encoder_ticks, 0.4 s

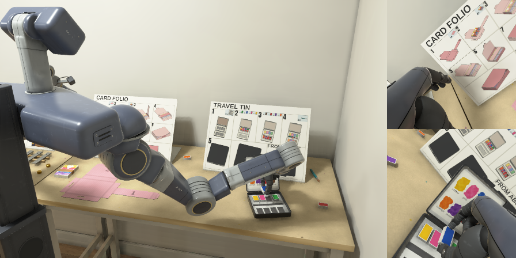R joints 24 50 27 63 23 -102 -75, 559 -405 60, 7 8 -99, 78 62 10, 16, tips 15 26 124, 15 68 126, 6 45 63, -10 43 56, -22 41 51. L joints 74 64 -40 108 54 -108 17, 427 420 238, 0 -1 -100, -97 -25 0, 96, tips 15 12 123, 21 -106 124, 4 -106 125, -13 -107 122, -28 -104 102. Torso joints 530. Base. Camera -427 -725 695, 79 49 -37, 53 -85 -2
2319,2616,2350,2762,2311,888,1198,16,15,26,124,15,68,126,6,45,63,-10,43,56,-22,41,51,2885,2777,1593,3280,2667,820,2247,96,15,12,123,21,-106,124,4,-106,125,-13,-107,122,-28,-104,102,530,0,0,2048

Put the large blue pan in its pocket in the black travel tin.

2338,2622,2351,2695,2308,953,1171,1,15,32,123,16,62,124,6,44,65,-10,43,58,-21,41,53,2885,2777,1593,3281,2667,820,2247,96,15,12,123,21,-106,124,4,-106,125,-13,-107,122,-28,-104,102,530,0,0,2048
